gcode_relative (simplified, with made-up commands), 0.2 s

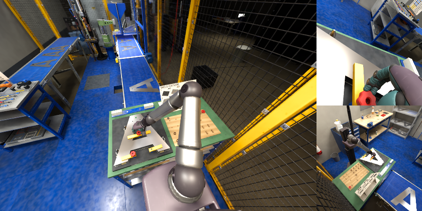R 495 157 95, 1 0 -100, 45 89 0, 33, tips 15 22 124, 23 70 125, 6 71 125, -10 43 56, -22 42 51. Base. Camera 19 130 896, 66 -20 -72, -29 -96 0

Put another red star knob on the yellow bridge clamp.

G91 G1 X1.9 Y0.0 Z1.0 A0.0 B0.0 C-6.5 S17.6
